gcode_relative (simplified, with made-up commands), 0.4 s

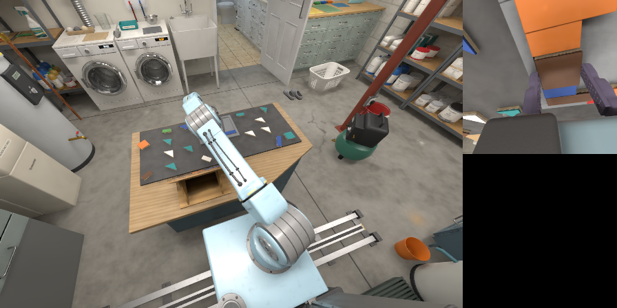R 745 110 38, 0 0 -100, 0 -100 0, 50. Base. Camera 10 161 745, 57 -19 -80, -32 -95 0

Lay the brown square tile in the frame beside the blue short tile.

G91 G1 X0.6 Y1.7 Z-3.1 A0.0 B0.0 C0.0 S44.3
